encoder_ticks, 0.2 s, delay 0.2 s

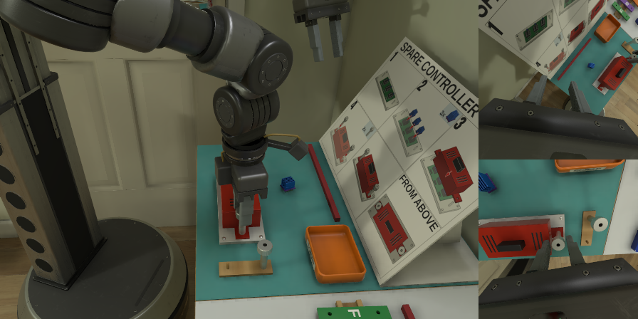R joints 75 19 -110 74 -62 -7 -67, 544 -194 869, 0 0 -100, 53 -85 -1, 31. L joints 68 30 -67 89 -73 -24 -84, 621 154 1033, 33 -29 -90, -66 -76 1, 44. Torso joints 889. Base. Camera 683 -672 1354, -24 76 -60, 95 31 2
2898,2269,796,2887,1344,1971,1290,31,2818,2388,1281,3059,1214,1774,1089,44,889,0,0,2048

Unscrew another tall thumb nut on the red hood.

2836,2282,932,2864,1261,1892,1829,31,2818,2388,1281,3059,1214,1774,1089,44,889,0,0,2048
